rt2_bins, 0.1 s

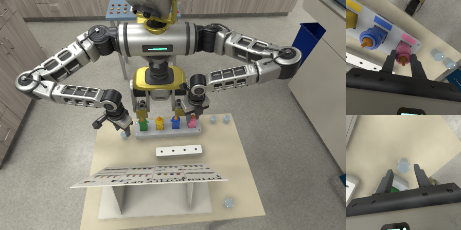R 301 -171 901, 1 0 -100, -61 -80 0, 50. L 268 144 930, 0 0 -100, -32 95 0, 35. Base. Camera 747 8 1614, -59 6 -81, 7 100 2

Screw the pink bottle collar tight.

0 128 128 128 128 128 128 139 128 128 128 128 129 87 195 128 128 128
